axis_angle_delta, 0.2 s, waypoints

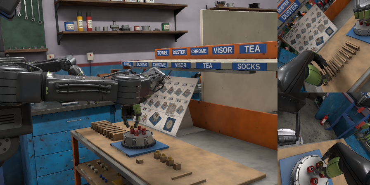R 499 -30 108, -1 1 -100, -64 76 1, 8, tips 15 30 125, 15 64 125, 7 43 74, -10 41 66, -21 39 60. L 448 283 172, -2 -1 -100, -97 25 2, 21, tips 15 -29 125, 24 -65 126, 6 -64 125, -10 -41 66, -21 -39 59. Base. Camera -30 -1052 398, 48 87 -14, 87 -49 -5

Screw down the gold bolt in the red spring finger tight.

right position: 0.1 0.1 0.0; rotation: -0.76 -0.43 -0.49 0.2; gripper: 0.2; thumb: 0.0 0.5 0.0; index: 0.0 -0.4 0.0; middle: -0.1 0.0 0.0; little: 0.0 0.0 0.0
left position: 0.0 0.1 -0.1; rotation: -0.60 0.73 0.32 0.1; thumb: 0.0 0.0 0.0; index: 0.0 0.1 0.0; middle: 0.0 0.0 0.0; ring: 0.0 0.0 0.0; little: 0.0 0.0 0.0
base: 0.0 0.0 0.0
